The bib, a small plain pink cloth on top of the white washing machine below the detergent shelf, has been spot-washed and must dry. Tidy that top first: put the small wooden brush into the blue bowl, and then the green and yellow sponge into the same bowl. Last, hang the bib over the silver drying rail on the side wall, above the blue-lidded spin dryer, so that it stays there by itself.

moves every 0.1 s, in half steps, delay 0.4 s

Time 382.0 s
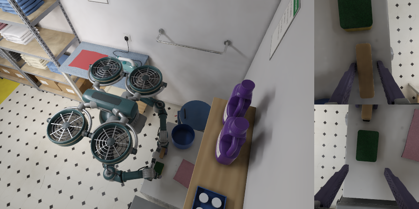C557 R471840325508598519593500463080e411786315 L485860369492598480407500536046e483797436

L500500500500500500496
hold
L500500500500500500496
hold
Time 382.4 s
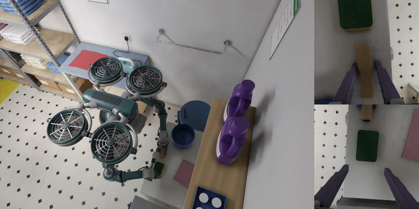C557 R471840325508598519593500463080e411786315 L485860369492598480407500535038e483797436

L500500500500500500496
hold
hold
L500484500500496500500
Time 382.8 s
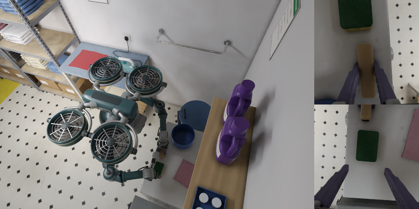C557 R471840325508598519593500463080e411786315 L485860369492598480407500535030e483797436

L502456499500488500500
L503426501500478500500
R500500500 L503406501500472500500
L510398509500468500500
L521396520500466500500
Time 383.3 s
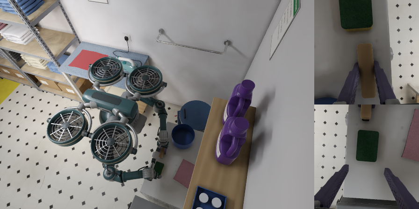C557 R471840325508598519593500463080e411786315 L485856369493598480405500532029e483795437

L539414540501464502500
L558442561503464501500
L573470577503466501500
L575490582500466500500
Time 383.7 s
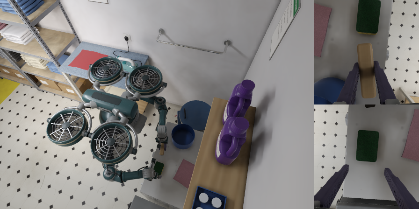C557 R471840325508598519593500463080e411786315 L486839371497598479401501515029e485788438

L578500583500466500500
L578504583502464499500
R506504515 L577504582502466499500
R516514541 L574504580502468499500
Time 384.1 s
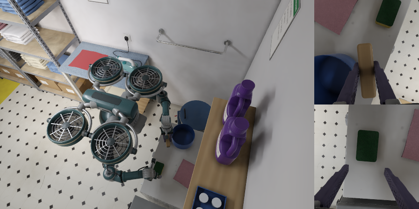C557 R471840325508598519593500463080e411786315 L498829383502598479400500490029e489781448

R525520563 L568502574500470500500
R528524571 L556502562500474500500
R522518556 L540502542500482500500
R512510530
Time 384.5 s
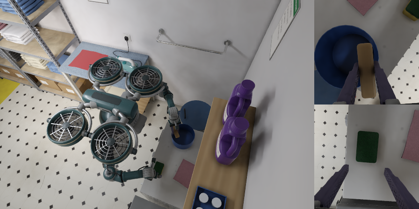C557 R472841328508598519593500463080e412787315 L515829401507598480406500465029e492782464

L506500504
hold
hold
L513498489500502500500
